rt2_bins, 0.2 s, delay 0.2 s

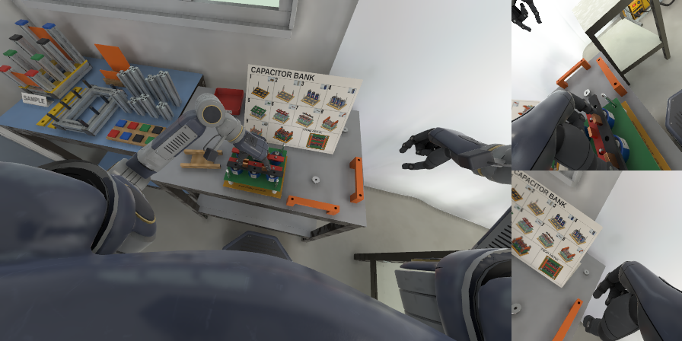R 401 -322 279, 13 16 -98, 98 9 15, 16, tips 14 25 124, 15 69 125, 7 43 74, -10 40 66, -22 40 59. L 367 74 150, 0 -1 -100, 2 100 -1, 59, tips 15 4 125, 16 -96 127, 6 -45 63, -10 -42 56, -22 -42 51. Base. Head 12 63. Camera 94 13 660, 44 9 -89, 21 -98 0

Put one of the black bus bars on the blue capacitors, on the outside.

0 128 128 128 128 128 128 213 128 128 128 128 128 128 128 128 128 128 128 128 128 128 128 128 128 128 128 128 128 136 128 128 128 128 128 128 128 128 128 128 128 128 128 128 128 128 128 128 128 128
